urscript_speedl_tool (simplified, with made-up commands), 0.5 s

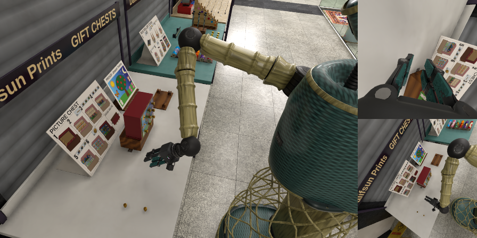R -83 897 721, -74 65 19, -63 -76 15, 30. Base. Camera 987, 3 66 75, 100 -5 0

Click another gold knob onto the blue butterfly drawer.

speedl(in_tool([0.186, -0.033, -0.011, 0.72, 0.00, -0.01]), a=5)
rq_move(186)
set_base([0.000, 0.000, 0.000])
